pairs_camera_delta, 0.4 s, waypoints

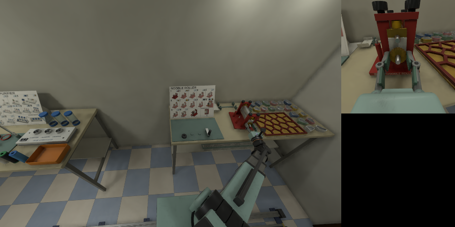R 654 97 942, 12 -69 72, 99 8 -9, 39. Base. Camera 791, 0 -72 -69

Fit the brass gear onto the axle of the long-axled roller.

position x=+1 y=-4 z=+3 rotation rx=+0.1 ry=+0.0 rz=+0.0 grip=-9 | base forward=+0 left=+0 turn_left=+0.0
